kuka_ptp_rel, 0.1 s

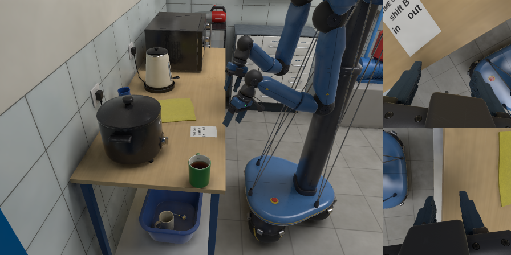R joints -36 3 126 2 -112 -67, 392 21 732, 23 20 -95, 94 21 27, 40. L joints 1 -16 133 -1 -98 -44, 382 223 668, 31 2 -95, -65 -72 -23, 80. Torso joints 669. Camera 464 1298 1379, 8 -81 -57, -100 -10 0

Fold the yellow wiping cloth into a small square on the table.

R: PTP_REL {A1 2.16, A2 2.28, A3 -3.80, A4 -0.01, A5 0.69, A6 -2.06}
L: PTP_REL {A1 -1.44, A2 3.90, A3 -3.00, A4 -0.26, A5 -2.04, A6 -2.10}
L: GRIP(47.3)
